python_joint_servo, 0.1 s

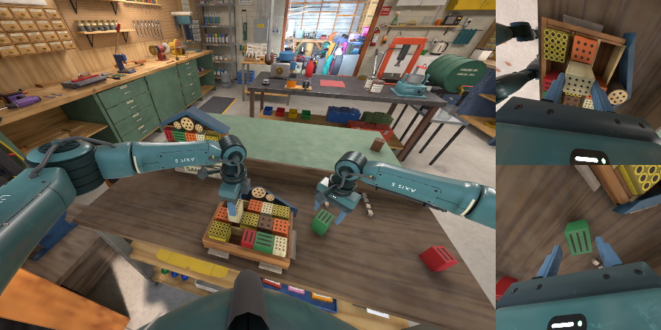R joints 69 53 -84 99 -105 81 -88, 457 -265 92, 0 0 -100, 71 70 0, 64. L joints 83 19 -96 89 -95 82 -35, 457 40 134, -3 0 -100, 97 -26 -3, 47. Torso joints 470. Base. Head 0 40. Camera 114 0 588, 77 0 -64, 0 -100 0
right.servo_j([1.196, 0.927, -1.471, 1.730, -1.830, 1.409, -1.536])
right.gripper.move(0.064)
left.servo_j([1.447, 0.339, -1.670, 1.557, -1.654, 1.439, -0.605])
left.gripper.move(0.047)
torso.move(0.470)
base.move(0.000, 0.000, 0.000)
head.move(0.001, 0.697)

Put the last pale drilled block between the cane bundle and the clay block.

left.servo_j([1.436, 0.334, -1.674, 1.539, -1.654, 1.434, -0.612])
left.gripper.move(0.038)
